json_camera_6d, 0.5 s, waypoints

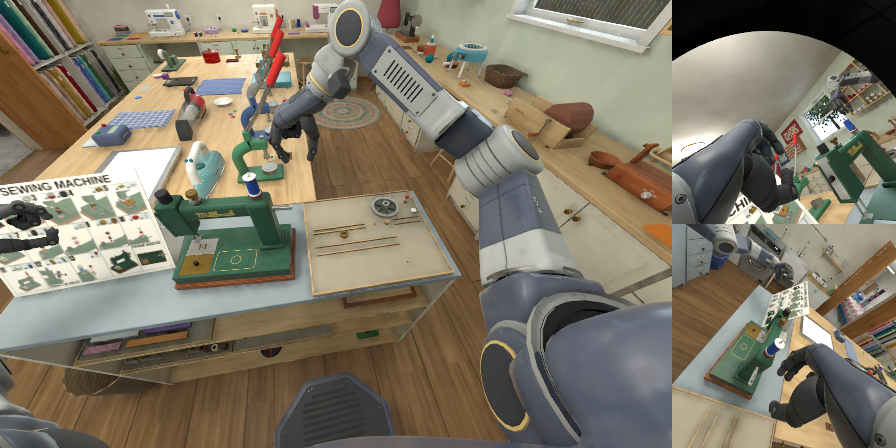R -85 -152 495, -2 63 77, -100 0 -2, 37, tips 15 20 125, 24 73 126, 6 73 126, -10 40 66, -22 40 59. L -570 -3 460, 68 -20 70, -29 81 51, 12, tips 17 -28 106, 17 -66 108, 6 -43 74, -10 -40 66, -21 -39 59. Base. Head -11 50. Camera 624, 0 -64 -77
{"right": {"position": [-0.085, -0.152, 0.495], "rotation": [0.011, 0.773, -0.634, -1.000, -0.001, -0.020], "gripper": 0.037, "thumb": [0.015, 0.020, 0.125], "index": [0.024, 0.073, 0.126], "middle": [0.006, 0.073, 0.126], "ring": [-0.010, 0.040, 0.066], "little": [-0.022, 0.040, 0.059]}, "left": {"position": [-0.570, -0.003, 0.460], "rotation": [0.673, 0.553, -0.492, -0.291, 0.809, 0.511], "gripper": 0.012, "thumb": [0.017, -0.028, 0.106], "index": [0.017, -0.066, 0.108], "middle": [0.006, -0.043, 0.074], "ring": [-0.010, -0.040, 0.066], "little": [-0.021, -0.039, 0.059]}, "base": [0.000, 0.000, 0.000], "head": [-0.200, 0.869]}

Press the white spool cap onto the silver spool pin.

{"right": {"position": [-0.021, -0.148, 0.531], "rotation": [-0.130, 0.763, -0.633, -0.991, -0.108, 0.074], "gripper": 0.020, "thumb": [0.015, 0.032, 0.123], "index": [0.023, 0.064, 0.125], "middle": [0.006, 0.065, 0.124], "ring": [-0.010, 0.040, 0.065], "little": [-0.021, 0.040, 0.058]}, "left": {"position": [-0.569, -0.003, 0.460], "rotation": [0.673, 0.553, -0.491, -0.291, 0.809, 0.511], "gripper": 0.012, "thumb": [0.017, -0.028, 0.106], "index": [0.017, -0.066, 0.108], "middle": [0.006, -0.044, 0.073], "ring": [-0.010, -0.040, 0.066], "little": [-0.021, -0.039, 0.059]}, "base": [0.000, 0.000, 0.000], "head": [-0.199, 0.869]}
